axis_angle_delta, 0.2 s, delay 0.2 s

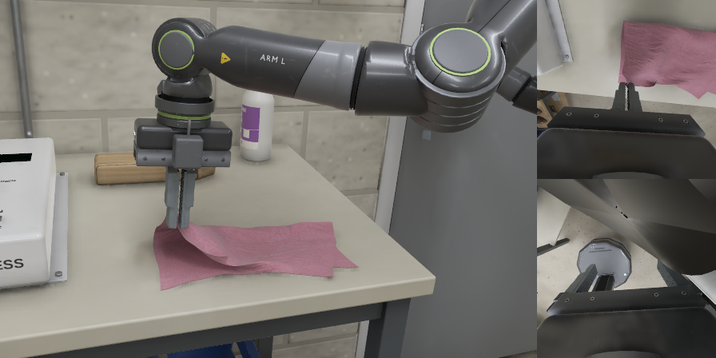R 325 -234 855, 0 0 -100, 0 -100 0, 110. L 492 586 904, 2 8 -100, -72 -69 -7, 4. Camera 129 1100 1207, 40 -84 -37, -89 -44 6

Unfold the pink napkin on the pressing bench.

right position: 0.0 0.0 0.0; rotation: -0.84 0.53 0.14 0.1
left position: 0.3 -0.4 0.2; rotation: 0.70 -0.70 -0.16 0.1; gripper: 0.7
